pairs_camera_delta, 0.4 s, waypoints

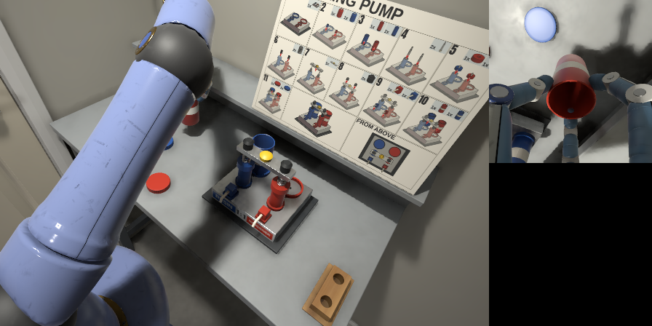R -154 -185 768, -8 68 73, 63 -53 57, 47, tips 0 -30 146, 28 16 146, -27 16 146. Base. Camera 589, 8 -68 -73

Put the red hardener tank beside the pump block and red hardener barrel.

position x=+24 y=-28 z=-60 rotation rx=-0.1 ry=+0.2 rz=+0.2 grip=-15 thumb thumb_x=+0 thumb_y=+15 thumb_z=-6 index index_x=-20 index_y=-12 index_z=-8 middle middle_x=+20 middle_y=-12 middle_z=-8
